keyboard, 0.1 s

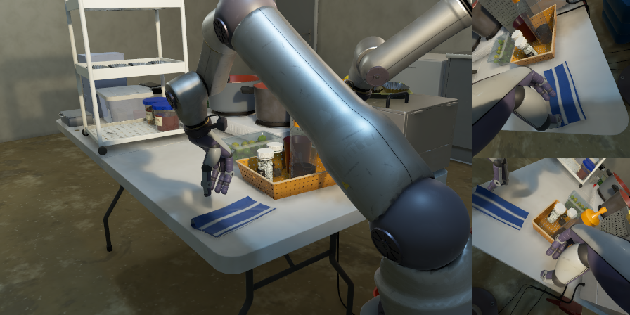R 245 324 968, 12 98 -18, -54 21 81, 35, tips 17 26 137, 25 77 138, 5 77 138, -14 78 134. L -63 385 908, -11 97 -23, -51 -25 -82, 42, tips 17 -22 137, 25 -81 139, 6 -81 138, -15 -81 134. Camera 481, -1 32 95, 100 3 0

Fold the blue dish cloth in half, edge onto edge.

L> a1 r2 w4 i2 e4 l1
